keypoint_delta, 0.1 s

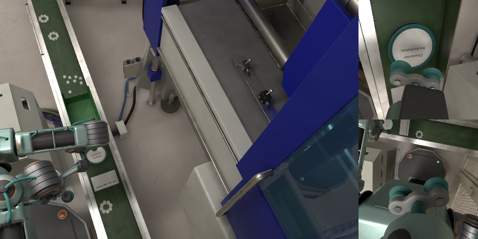R -196 936 259, 4 99 16, 74 8 -67, 40. L -236 1630 666, 31 91 26, 92 -35 15, 40. Camera 1723, 12 88 47, 99 -13 0

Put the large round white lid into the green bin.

R500500499 L500503499501500500501500500
